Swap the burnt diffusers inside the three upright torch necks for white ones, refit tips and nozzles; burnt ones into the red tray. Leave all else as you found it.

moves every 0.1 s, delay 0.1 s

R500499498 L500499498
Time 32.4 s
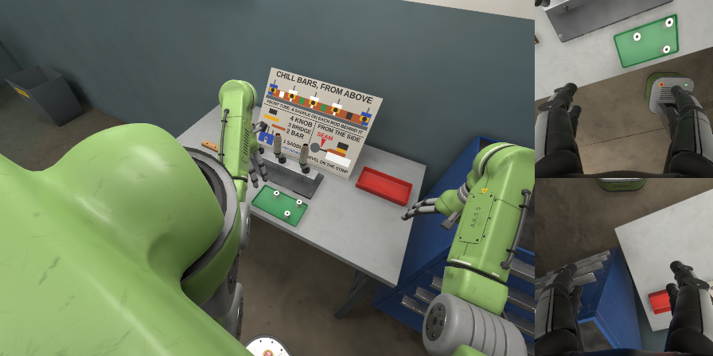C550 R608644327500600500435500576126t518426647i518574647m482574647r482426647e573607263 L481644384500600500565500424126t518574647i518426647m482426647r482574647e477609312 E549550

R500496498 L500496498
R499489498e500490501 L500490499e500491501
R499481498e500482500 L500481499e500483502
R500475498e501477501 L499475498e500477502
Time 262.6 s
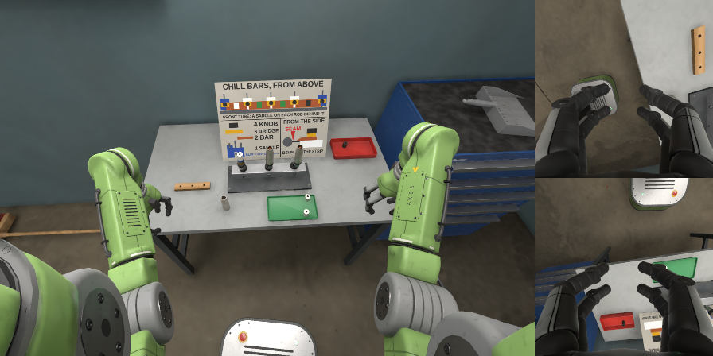C555 R579652334500600501400500508040t518472647i518528647m482528646r482472646e555609265 L417666331500600500531500595041t518528647i518472646m482472647r482528646e445613260 E505555

R500499498 B500500445
B500500441
B500500437
B500500433
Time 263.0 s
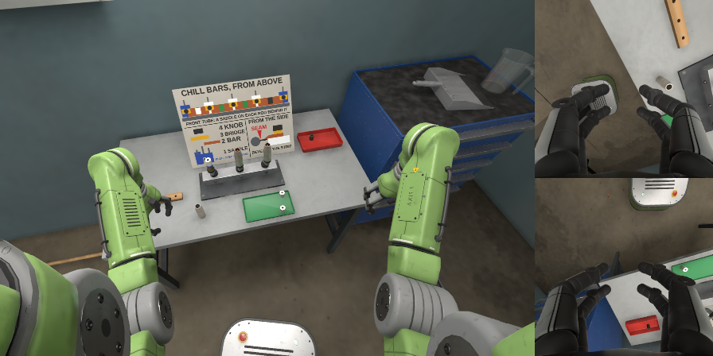C555 R579652334500600501400500508040t518472647i518528647m482528646r482472646e555609265 L416666331500600500531500595041t518528647i518472646m482472647r482528646e445613259 E505555

B500500430
B500500427
B500500424
B500500421
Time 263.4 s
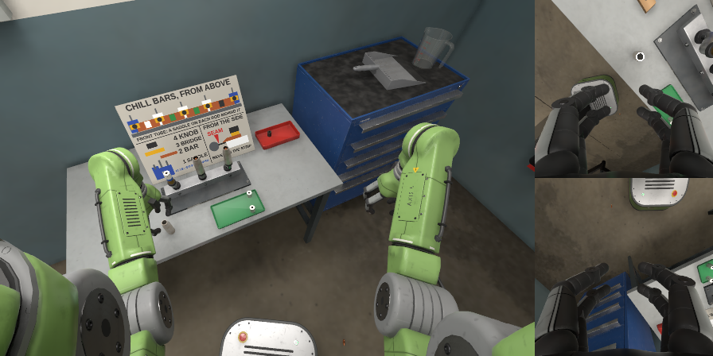C555 R579652334500600501400500508040t518472647i518528647m482528646r482472646e555609265 L416666331500600500531501595041t518528647i518472646m482472647r482528646e444613259 E505555

B500500420
B500500417
B500500416
B500500416
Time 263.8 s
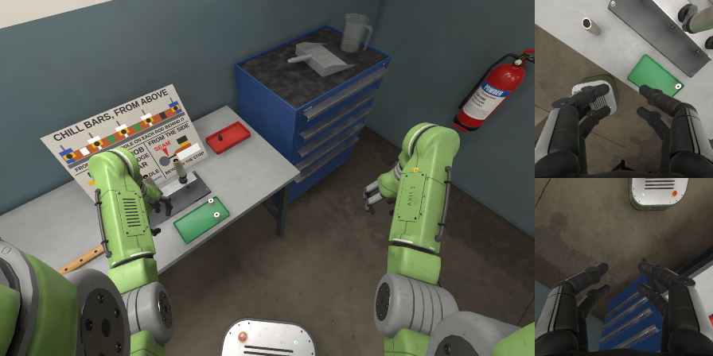C555 R579652334500600501400500508040t518472647i518528647m482528646r482472646e555609265 L416666331500600500531501595041t518528647i518472646m482472647r482528646e444613259 E505555

B500500415
B500500415
B500500415
B500500415
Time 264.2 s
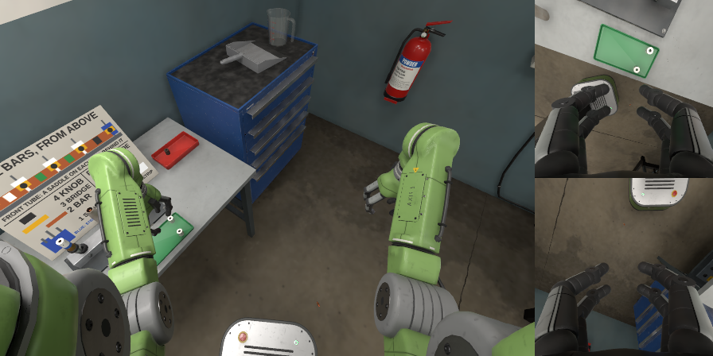C555 R579652334500600501400500508040t518472647i518528647m482528646r482472646e555609265 L416666331500600500531501595041t518528647i518472646m482472647r482528646e444613259 E505555

B500500416
B500500418
B500500420
B500500421
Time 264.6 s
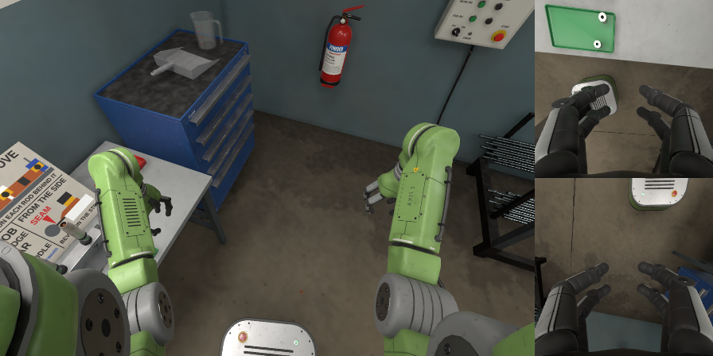C555 R579652334500600501400500508040t518472647i518528647m482528646r482472646e555609265 L416666331499600500531501595041t518528647i518472646m482472647r482528646e444613259 E505555

B500500425
B500500427
B500500431
B500500434
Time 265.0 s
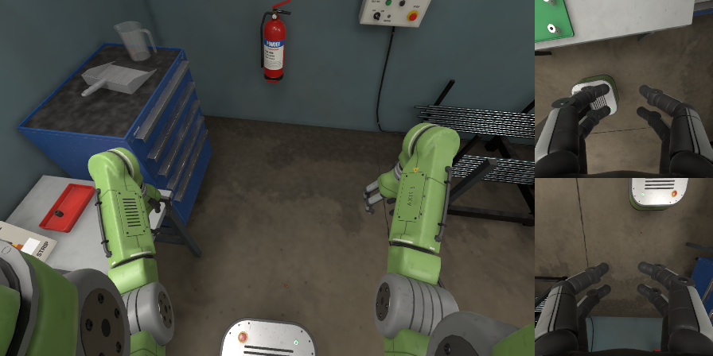C555 R579652334500600501400500508040t518472647i518528647m482528646r482472646e555609265 L416666331499600500531501595041t518528647i518472646m482472647r482528646e444613259 E505555

B500500438
B500500441
B500500446
B500500451
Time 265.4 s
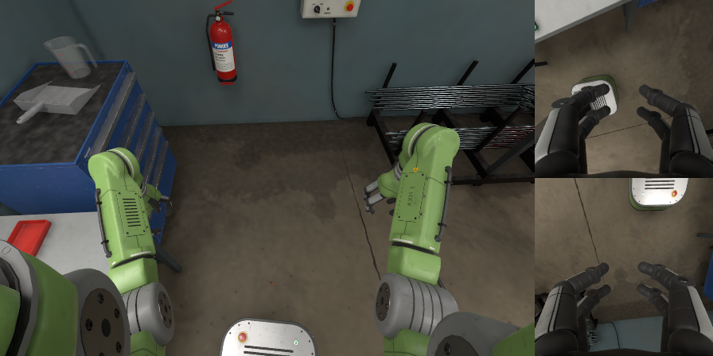C555 R579652334500600501400500508040t518472647i518528647m482528646r482472646e555609264 L416666331499600500531501595041t518528647i518472646m482472647r482528646e445613259 E505555

B500500456
B500500461
B500500466
B500500472
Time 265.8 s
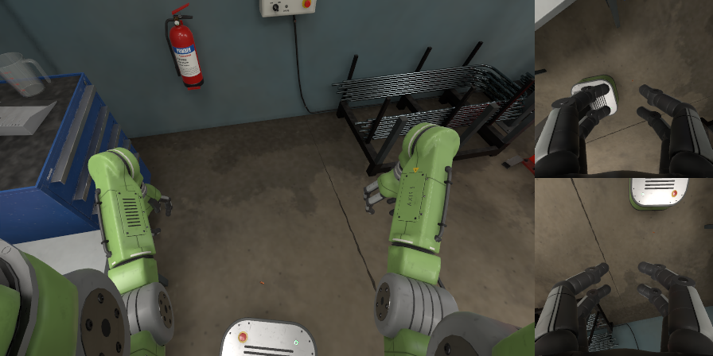C555 R579652334500600501400500508040t518472647i518528647m482528646r482472646e555609264 L416666331499600500531501595041t518528647i518472646m482472647r482528646e445613260 E505555

B500500477
B500500483
B500500488
hold
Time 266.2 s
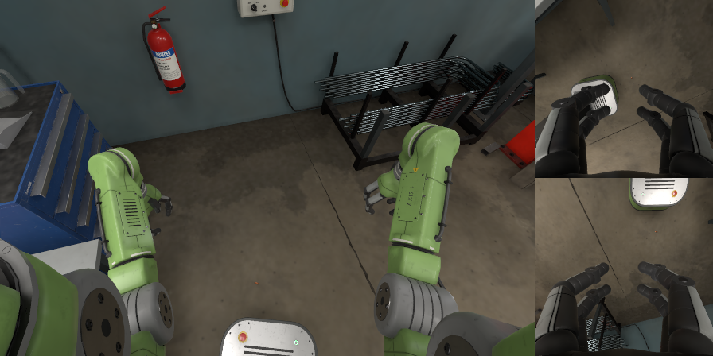C555 R579652334500600501400500508040t518472647i518528647m482528646r482472646e556609264 L416666331499600500531500595041t518528647i518472646m482472647r482528646e445613260 E505555

hold
hold
E504497
E511490
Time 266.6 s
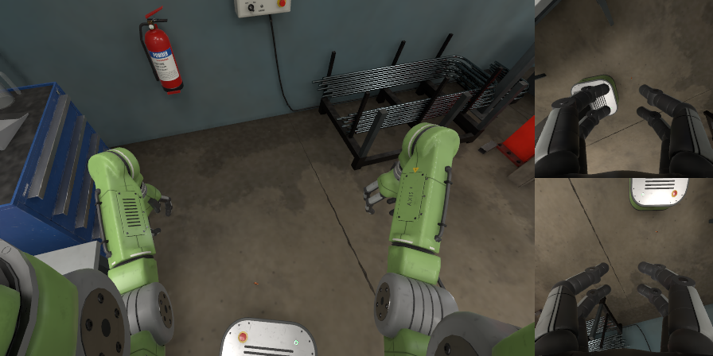C555 R579652334500600501400500508040t518472647i518528647m482528646r482472646e556609263 L417666331500600500531500595041t518528647i518472646m482472647r482528646e446613260 E505555

E514486
hold
hold
hold
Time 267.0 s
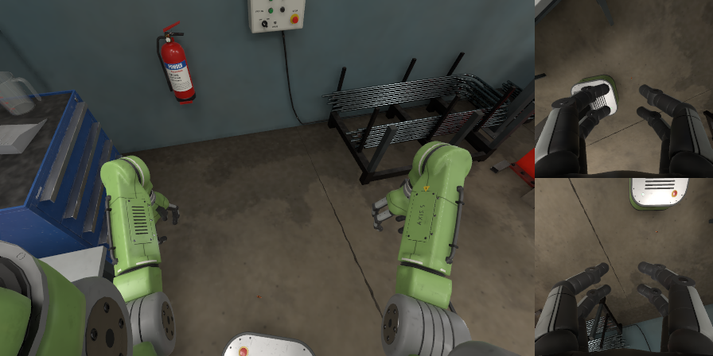C552 R584653329500600501401500513040t518472647i518528647m482528646r482472646e557609260 L421667334500600500535500594041t518528647i518472646m482472647r482528646e447614262 E508552

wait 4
R500500499 L500500499
R500503499e500504500 L500503499e500504501
R500509499e500509500 L500509499e500509501
R500514499e500515500 L500514499e500515500
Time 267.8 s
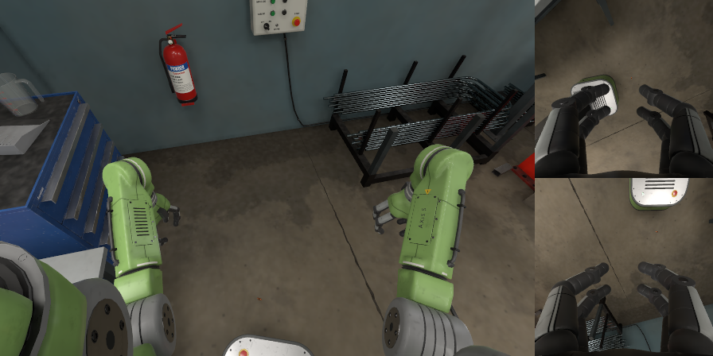C552 R584653329500600501401500513040t518472647i518528647m482528646r482472646e557610259 L422667334500600500536500593041t518528647i518472646m482472647r482528646e447614262 E508552

R500519499e500519500 L500518499e500519500
R500523499e500522500 L500523499e500522500
R500525499e500524500 L500526499e500523500
R500524499e500525500 L500524499e500524500
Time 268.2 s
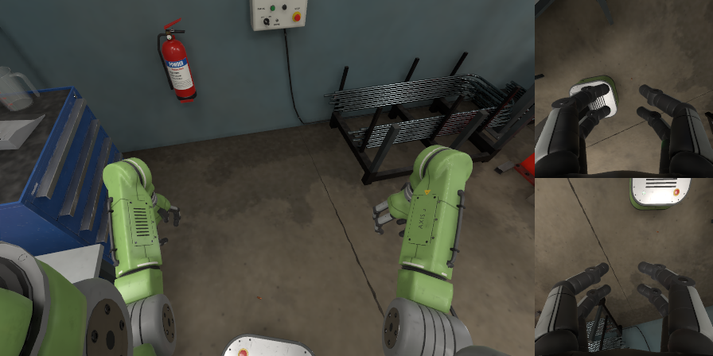C552 R584654329500600501401500513040t518472647i518528647m482528646r482472646e557610259 L422668334500600500536500593041t518528647i518472646m482472647r482528646e447614262 E508552

R500522499e500524500 L500522499e500523501
R500521499e500522500 L500521499e500522501
R500521499e500521500 L500520499e500521501
R500521499e500521500 L500520499e500521501
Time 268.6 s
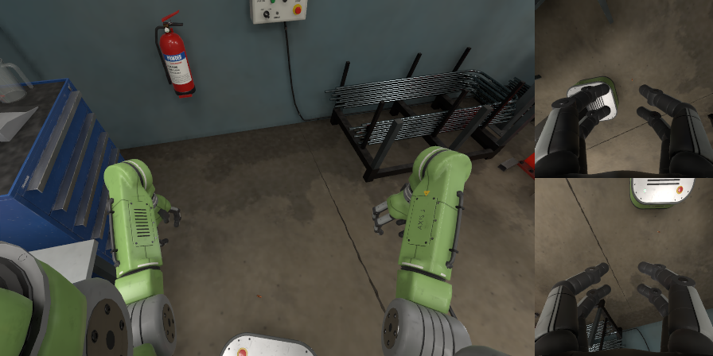C552 R584654329500600501401500513040t518472647i518528647m482528646r482472646e557610259 L422668334500600500536501593041t518528647i518472646m482472647r482528646e447614262 E508552

R500521499e500521500 L500521499e500522501
R500521499e500522500 L500521499e500522501
R500521499e500522500 L500521499e500522501
R500520499e500522500 L500521499e500521501
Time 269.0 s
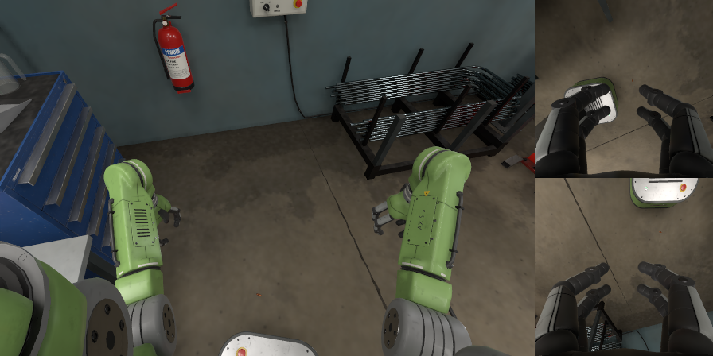C552 R584654329500600501401500513040t518472647i518528647m482528646r482472646e557610259 L422668334500600500536500593041t518528647i518472646m482472647r482528646e447614262 E508552

R500520499e500521500 L500520500e500521501
R500521499e500521500 L500521499e500521501
R500520499e500521500 L500519499e500520500
R500518499e500520500 L500519499e500520500
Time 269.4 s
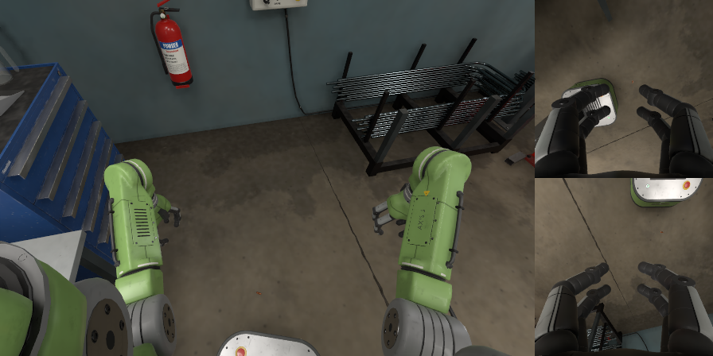C552 R584654329500600501401500513040t518472647i518528647m482528646r482472646e557610259 L422669334500600500536500593041t518528647i518472646m482472647r482528646e447614262 E508552

R500519499e500520500 L500519499e500520500
R500520499e500520500 L500519499e500520500
R500518499e500519500 L500518499e500519501
R500514499e500517501 L500515499e500517501
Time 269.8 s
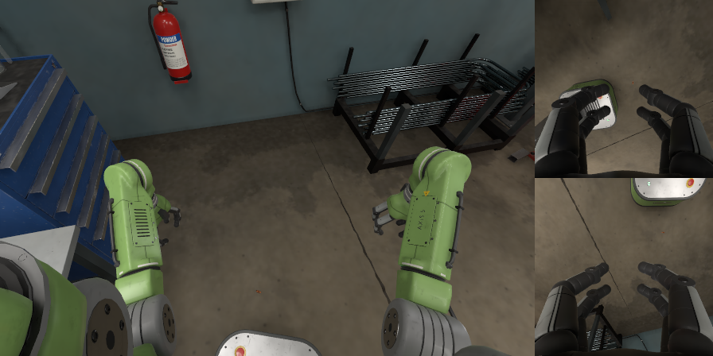C552 R584654329500600501401500513040t518472647i518528647m482528646r482472646e557610259 L422668334500600500536500593041t518528647i518472646m482472647r482528646e447614262 E508552

R500510499e500513501 L500510499e500514501
hold
hold
hold
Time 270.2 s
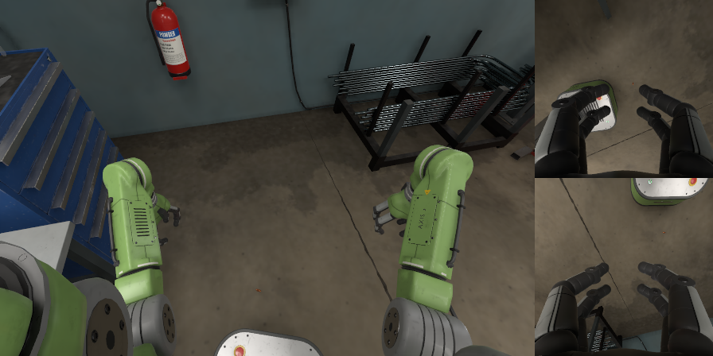C552 R584653329500600501401500513040t518472647i518528647m482528646r482472646e557610259 L422667334500600500536500593041t518528647i518472646m482472647r482528646e447614262 E508552

Re500501500 Le499501501
hold
L500500500
R500504499e500504500 L500504500e499504501
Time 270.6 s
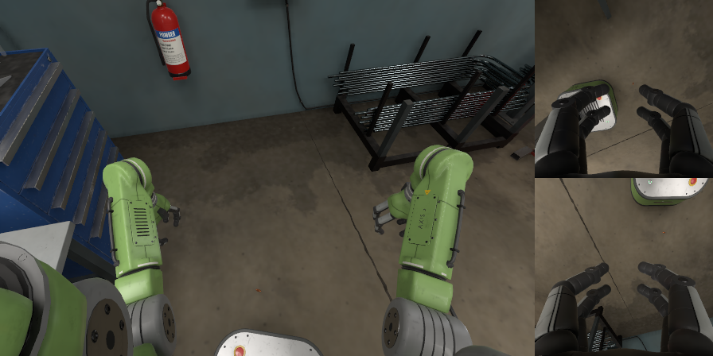C552 R584653329500600501401500513040t518472647i518528647m482528646r482472646e557610260 L422667334500600500536500593041t518528647i518472646m482472647r482528646e447614262 E508552

R500511499e500511500 L500512499e500510500
R500517499e500516500 L500517499e500515500
R500518500e500518500 L500518499e500517500
R500514499e500515501 L500513499e499516501
